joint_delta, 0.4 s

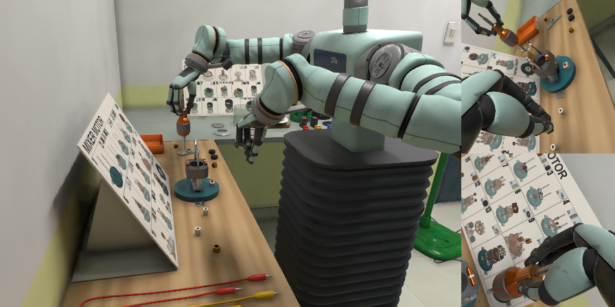R joints 84 40 -59 106 85 -94 81, 516 0 227, 0 0 -100, 88 47 0, 15, tips 13 25 104, 20 52 106, 6 53 106. L joints 27 81 -13 127 117 -74 4, 398 251 187, 0 0 -100, -47 88 0, 0, tips 11 -35 105, 14 -43 106, 5 -37 60. Torso joints 230. Base. Camera 587 888 452, -21 -91 -36, -98 21 4

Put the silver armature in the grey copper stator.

R513455466526483475582485t501514496i498492498m500492497 L502499498501499499502501t502495499i501505499m500500500 B500500500
